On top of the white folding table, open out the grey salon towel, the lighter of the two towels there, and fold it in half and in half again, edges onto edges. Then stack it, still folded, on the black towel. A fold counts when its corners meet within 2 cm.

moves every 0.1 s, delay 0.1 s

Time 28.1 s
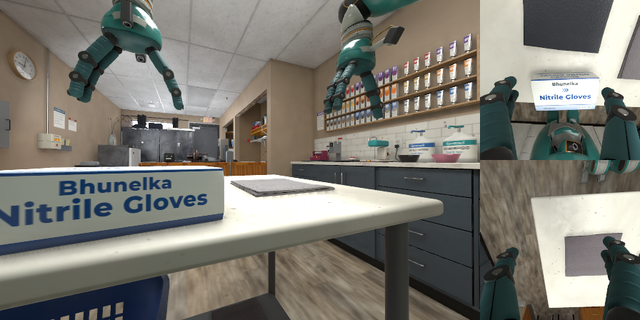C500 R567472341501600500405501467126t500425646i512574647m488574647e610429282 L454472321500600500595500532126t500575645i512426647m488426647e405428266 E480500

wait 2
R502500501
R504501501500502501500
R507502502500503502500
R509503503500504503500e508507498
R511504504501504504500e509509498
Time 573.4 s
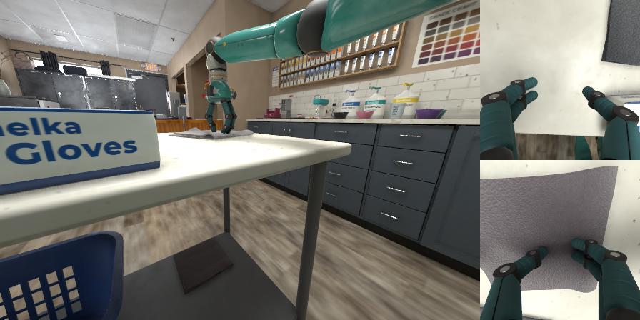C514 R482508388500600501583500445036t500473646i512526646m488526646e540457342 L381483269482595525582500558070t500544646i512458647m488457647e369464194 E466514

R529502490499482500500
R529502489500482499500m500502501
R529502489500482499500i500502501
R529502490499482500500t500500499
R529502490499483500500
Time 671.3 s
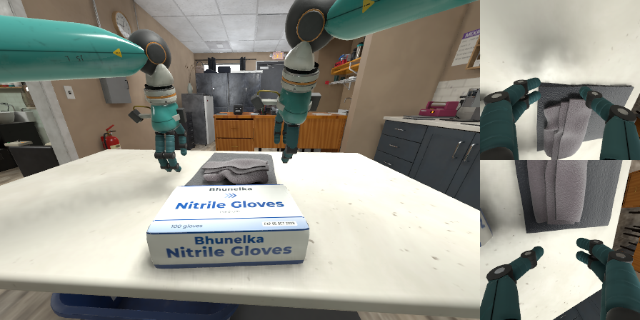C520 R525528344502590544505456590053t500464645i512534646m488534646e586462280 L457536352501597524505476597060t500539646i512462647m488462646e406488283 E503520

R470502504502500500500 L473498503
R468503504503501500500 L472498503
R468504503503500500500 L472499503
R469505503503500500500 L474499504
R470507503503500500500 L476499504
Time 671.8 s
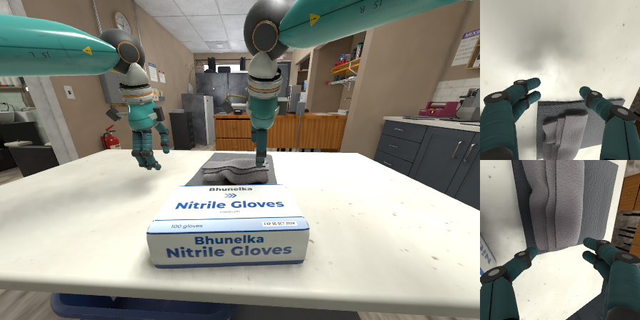C520 R510529346503588548505452588071t500455645i512543646m488543646e573465284 L443536353501597525505475597060t500539646i512462647m488462646e398487279 E503520

R470509503503500500500 L477500503
R471511502502500500500 L478500503
R475514502503500500500 L479500503
R480518502503500500500 L480500502
R487519502502500500500 L483500502
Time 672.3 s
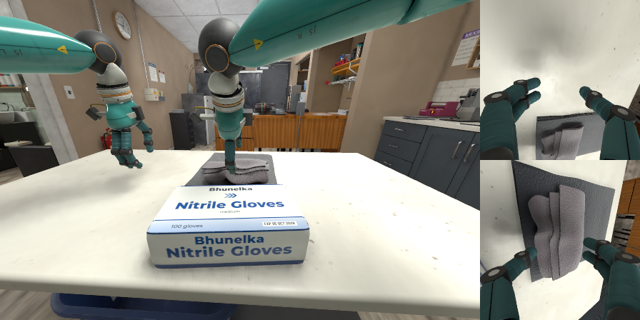C520 R494535348503585552505448585071t500455645i512543646m488543646e558469286 L431535355501597525505475597060t500539646i512462647m488462646e393486276 E503520

R493516502502500500500 L487499502
R497513502502500500500 L491500501
R498510501 L494500500e498504498
R499505501501500500500
L499501500
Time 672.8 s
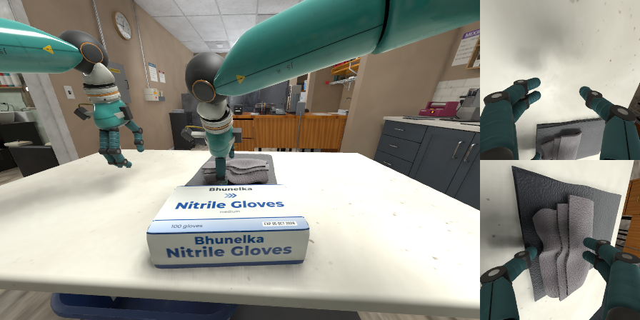C520 R490543349503584554505445584071t500455645i512543646m488543646e552474286 L424535356501597525505475597060t500539646i512462647m488462646e390486274 E503520

hold
R501500500
hold
R501500502502500500500
R501500504504499500500
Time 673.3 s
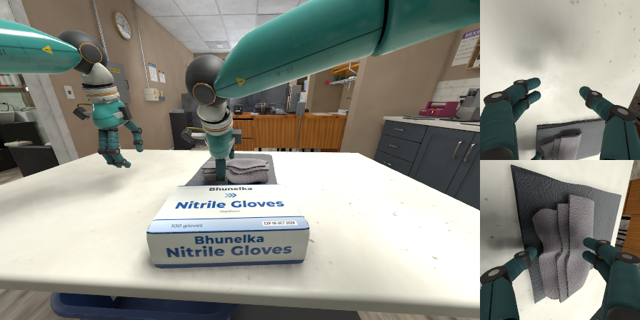C520 R490543350503583555505445583071t500455645i512543646m488543646e552474286 L424535356501597525505475597060t500539646i512462647m488462646e390486274 E503520

R501500506506499499500
R501500507507500499500
R501499507507500499500
R501499508507500500500
R500499508508500500500
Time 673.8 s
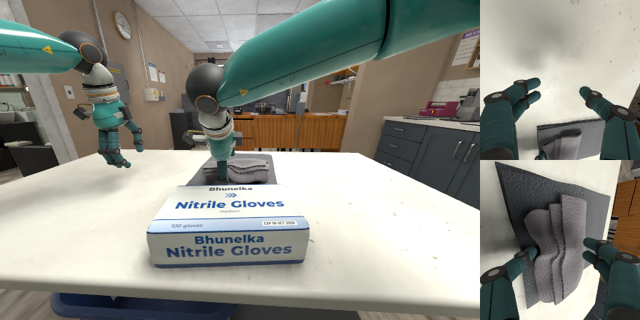C520 R491543353504577564504436577071t500455645i512543646m488543646e552475286 L424535356501597525505475597060t500539646i512462647m488462646e390486274 E503520

R499499507508500499500
R496499505505500500500
R494499504503500500500
R493499503
R492499502
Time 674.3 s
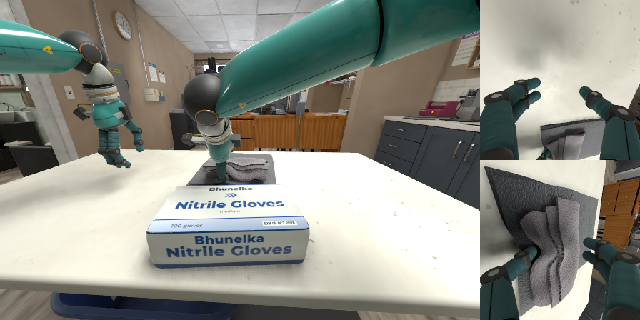C520 R489542356504570571503429570071t500455645i512543646m488543646e551476286 L424535356501597525505475597060t500539646i512462647m488462646e390486274 E503520

R492499501
R492500500
R493500501
R494500501
R495499500
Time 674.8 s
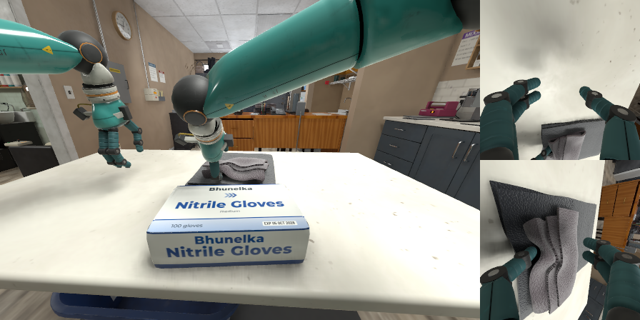C520 R485542357504570572503428569071t500455645i512543646m488543646e546476285 L424535356501597525505475597060t500539646i512462647m488462646e390486274 E503520

R497499500
hold
hold
hold
R498500500
R496500500
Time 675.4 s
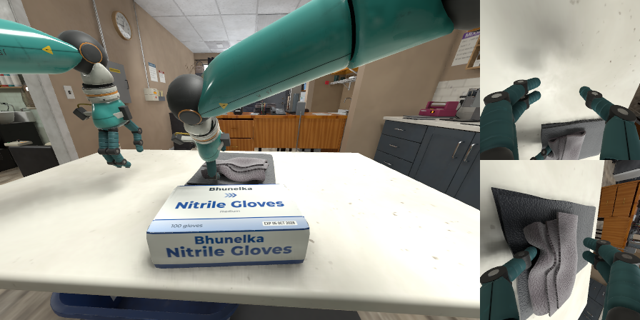C520 R484541357504569572503428569071t500455645i512543646m488543646e545477285 L424535356501597525505475597060t500539646i512462647m488462646e390486274 E503520

R493500500
R492499501
R492499501
R492499500499500500500
R492499500
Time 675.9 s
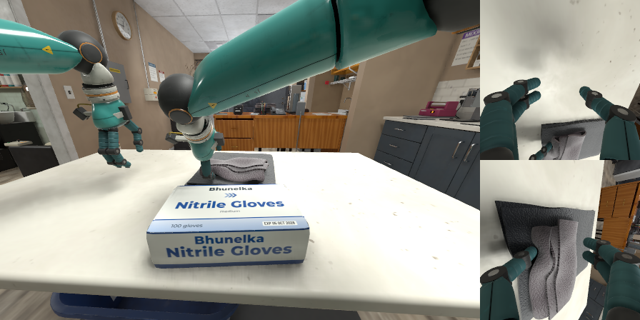C520 R480541357504570572503428570071t500455645i512543646m488543646e541477284 L424535356501597525505475597060t500539646i512462647m488462646e390486274 E503520

R492499501
R493500500
R494500500
R496499501
hold
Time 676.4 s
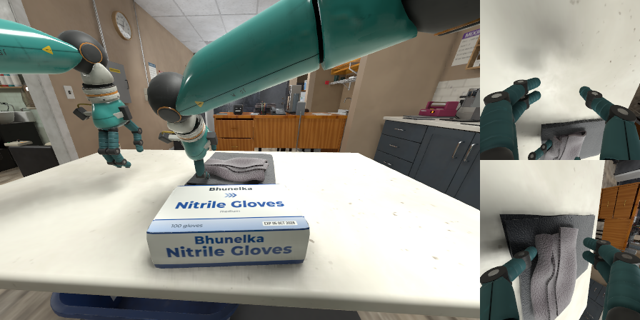C520 R476541358504570571503429570071t500455645i512543646m488543646e537478283 L424535356501597525505475597060t500539646i512462647m488462646e390486274 E503520

R499500500
hold
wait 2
R499500497498500501500
R498500493495500501500
R498498491492501501500
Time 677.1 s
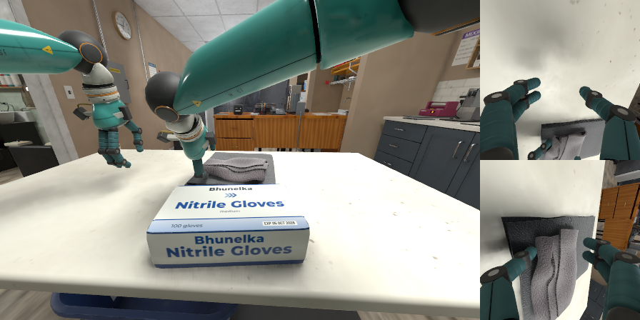C520 R475541357503571570504429571071t500455645i512543646m488543646e536478283 L424535356501597525505475597060t500539646i512462647m488462646e390486274 E503520

R499496490490501501500
R501492492490500501500
R503488494490500500500
R507486496491500500500
R510486497493500500500
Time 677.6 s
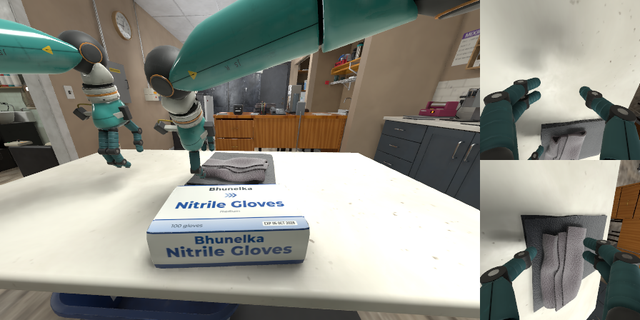C520 R476538352503582558505442582071t500455645i512543646m488543646e537474283 L424535356501597525505475597060t500539646i512462647m488462646e390486274 E503520

R514487497
R518488498
R520489498
R521489498
R521489498
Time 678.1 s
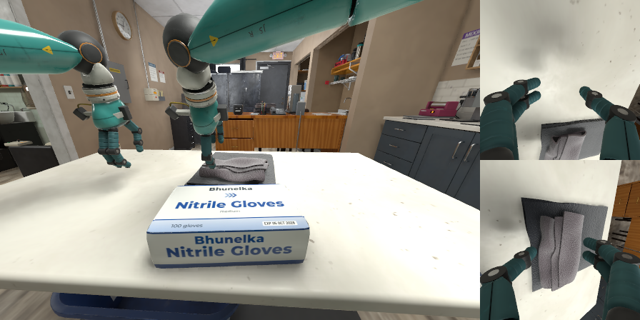C520 R484531351503585553505447585071t500455645i512543646m488543646e547469285 L424535356501597525505475597060t500539646i512462647m488462646e390486274 E503520

R521490498
R518491498
R514493499
R510495499
R507496499
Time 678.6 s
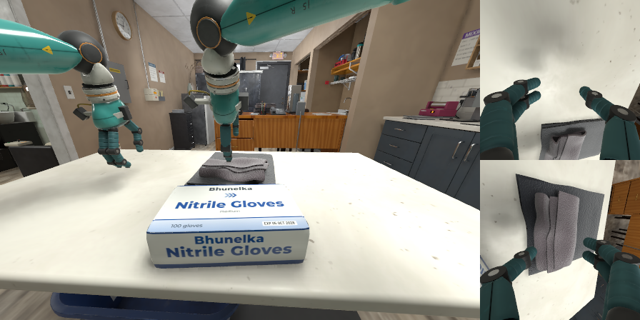C520 R494526349503585552505447585071t500455645i512543646m488543646e558465286 L424535356501597525505475597060t500539646i512462647m488462646e390486274 E503520

hold
hold
hold
hold
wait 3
R503500500497503502500t500509500i500491500m500491500
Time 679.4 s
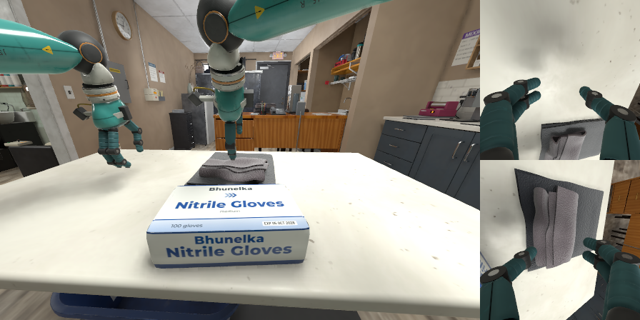C520 R496525349503585552505448585071t500455645i512543646m488543646e559464286 L424535356501597525505475597060t500539646i512462647m488462646e390486274 E503520

R507499500495507503500t500503500i500498500m500498500
R511499500492511504500t500507500i500495500m500495500
R512499499490513504500t500505500i500495500m500495500
R513499499489514504500
R513499499490515505500t500504500i500495500m500495500
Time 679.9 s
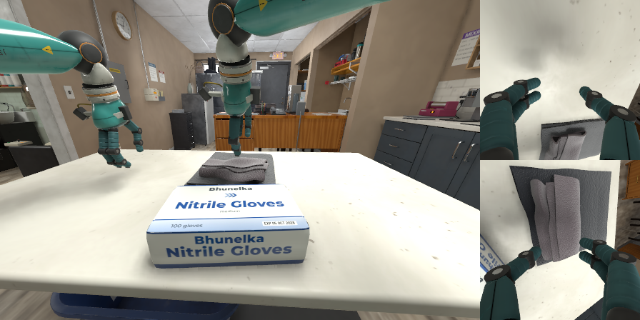C520 R501524349506591540523460589057t500463645i512537646m488537646e560465286 L424535356501597525505475597060t500539646i512462647m488462646e390486274 E503520

R514499499490515505500t500505500i500496500m500496500
R515498499489514504500t500501500i500498500m500498500
R514499499489514504500
R513499499490514505500t500499500
R514499499490514505500
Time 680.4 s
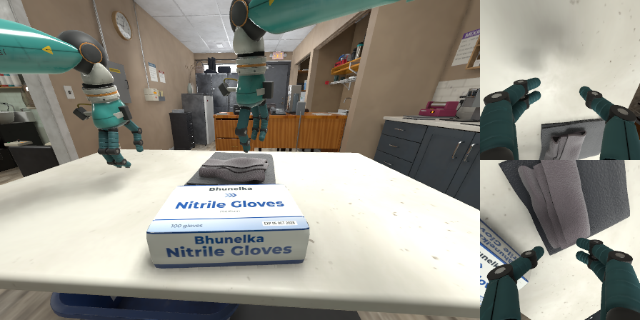C520 R508523348506598520550480584050t500466645i512533647m488533647e559465286 L424535356501597525505475597060t500539646i512462647m488462646e390486274 E503520

R514498500490514504500
R514499500490514504500
R513500500490514505500
R512501501493515505500
R511503501496517505500
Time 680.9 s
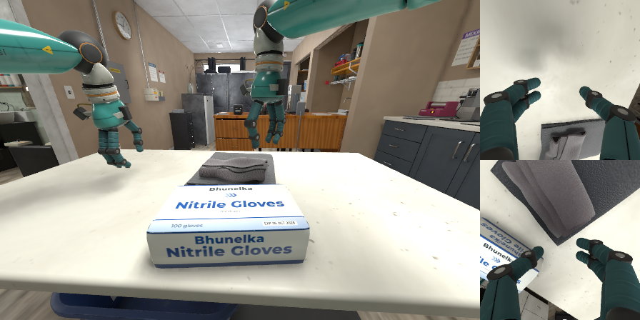C520 R515521349499600501572501569050t500466645i512533647m488533647e558465287 L424533358501597525505475597060t500539646i512462647m488462646e390484276 E503520

R511503502498518505500
R509503502499517505500
R509503502499517505500
R509504502498517506500
R509503503498517506500
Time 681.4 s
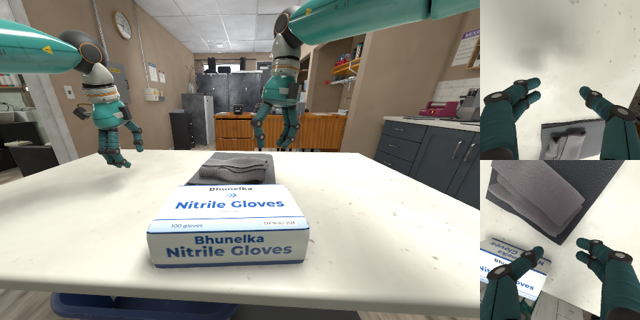C520 R520525348489599499590511542050t500466645i512533647m488533647e565469286 L424535356501597525505475597060t500539646i512462647m488462646e390486274 E503520

R509503503498517506500
R510504502498517505500
R509504502498517506500
R509503502498517506500
R509503502498517506500
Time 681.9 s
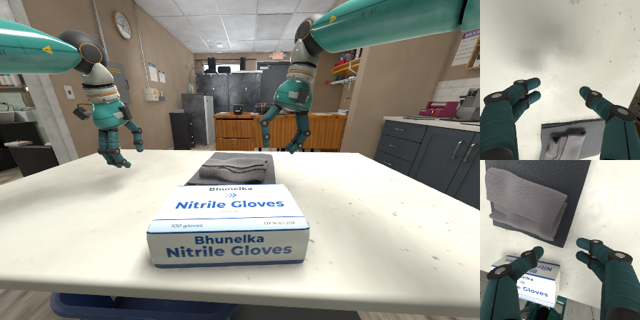C520 R525526350477597501597523511050t500466645i512533647m488533647e573472284 L424535356501597525505475597060t500539646i512462647m488462646e390486274 E503520

R508504502499517506500
R506506502500516507500
R503507502502514509500
R501508503503513511500
R500508503504513512500
